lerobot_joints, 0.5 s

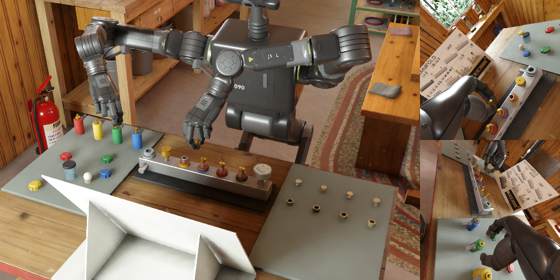R joints 137 82 -111 111 114 -68 -21, 435 -329 99, 0 1 -100, 65 76 1, 43, tips 15 18 124, 24 75 125, 6 75 125, -10 40 66, -22 39 59. L joints 139 20 -112 101 93 -57 61, 511 -16 138, 0 1 -100, -93 38 1, 6, tips 15 -37 124, 24 -58 125, 6 -58 126, -10 -43 55, -22 -42 51. Torso joints 178. Base. Camera 1540 442 896, -77 -32 -56, -38 92 0
{"right_j1.pos": 137.4, "right_j2.pos": 82.3, "right_j3.pos": -111.2, "right_j4.pos": 111.5, "right_j5.pos": 113.6, "right_j6.pos": -68.2, "right_j7.pos": -21.1, "right_grip.pos": 44, "right_thumb_x.pos": 15.0, "right_thumb_y.pos": 17.6, "right_thumb_z.pos": 123.8, "right_index_x.pos": 23.6, "right_index_y.pos": 75.2, "right_index_z.pos": 125.0, "right_middle_x.pos": 5.8, "right_middle_y.pos": 75.5, "right_middle_z.pos": 125.1, "right_ring_x.pos": -9.9, "right_ring_y.pos": 40.4, "right_ring_z.pos": 66.1, "right_little_x.pos": -21.5, "right_little_y.pos": 38.8, "right_little_z.pos": 59.4, "left_j1.pos": 139.3, "left_j2.pos": 19.6, "left_j3.pos": -111.5, "left_j4.pos": 101.4, "left_j5.pos": 93.1, "left_j6.pos": -56.8, "left_j7.pos": 61.5, "left_grip.pos": 6, "left_thumb_x.pos": 15.2, "left_thumb_y.pos": -37.5, "left_thumb_z.pos": 124.3, "left_index_x.pos": 23.7, "left_index_y.pos": -57.7, "left_index_z.pos": 124.7, "left_middle_x.pos": 5.8, "left_middle_y.pos": -58.4, "left_middle_z.pos": 125.8, "left_ring_x.pos": -10.1, "left_ring_y.pos": -43.4, "left_ring_z.pos": 55.5, "left_little_x.pos": -21.7, "left_little_y.pos": -41.7, "left_little_z.pos": 50.6, "t1.pos": 178.4, "forward.pos": 0.0, "left.pos": 0.0, "turn_left.pos": 0.0}

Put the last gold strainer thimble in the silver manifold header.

{"right_j1.pos": 137.5, "right_j2.pos": 82.2, "right_j3.pos": -111.2, "right_j4.pos": 111.6, "right_j5.pos": 113.6, "right_j6.pos": -68.2, "right_j7.pos": -21.0, "right_grip.pos": 44, "right_thumb_x.pos": 15.3, "right_thumb_y.pos": 17.0, "right_thumb_z.pos": 123.8, "right_index_x.pos": 23.5, "right_index_y.pos": 75.3, "right_index_z.pos": 125.0, "right_middle_x.pos": 5.8, "right_middle_y.pos": 75.4, "right_middle_z.pos": 125.2, "right_ring_x.pos": -9.9, "right_ring_y.pos": 40.5, "right_ring_z.pos": 66.1, "right_little_x.pos": -21.3, "right_little_y.pos": 38.7, "right_little_z.pos": 59.4, "left_j1.pos": 136.3, "left_j2.pos": 11.9, "left_j3.pos": -112.6, "left_j4.pos": 98.9, "left_j5.pos": 88.8, "left_j6.pos": -54.6, "left_j7.pos": 68.6, "left_grip.pos": 0, "left_thumb_x.pos": 15.2, "left_thumb_y.pos": -53.4, "left_thumb_z.pos": 118.3, "left_index_x.pos": 21.8, "left_index_y.pos": -50.8, "left_index_z.pos": 122.6, "left_middle_x.pos": 5.5, "left_middle_y.pos": -48.8, "left_middle_z.pos": 121.6, "left_ring_x.pos": -10.2, "left_ring_y.pos": -43.7, "left_ring_z.pos": 55.2, "left_little_x.pos": -21.3, "left_little_y.pos": -41.7, "left_little_z.pos": 50.5, "t1.pos": 178.4, "forward.pos": 0.0, "left.pos": 0.0, "turn_left.pos": 0.0}
